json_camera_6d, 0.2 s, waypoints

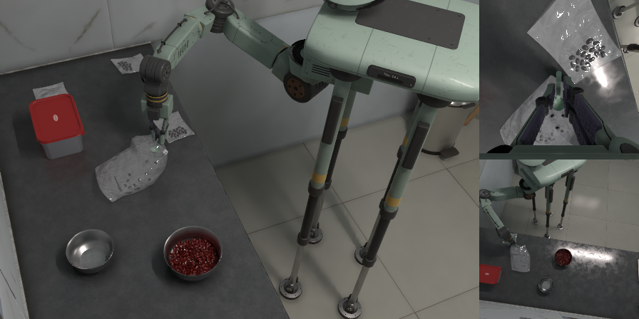R -248 -72 1769, -6 73 68, 99 15 -8, 14. Camera 1325, 4 -66 -75
{"arm": {"position": [-0.248, -0.072, 1.769], "rotation": [0.162, -0.668, 0.726, 0.985, 0.152, -0.080], "gripper": 0.014}}

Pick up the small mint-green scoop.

{"arm": {"position": [-0.250, -0.069, 1.772], "rotation": [0.165, -0.669, 0.725, 0.985, 0.152, -0.083], "gripper": 0.014}}
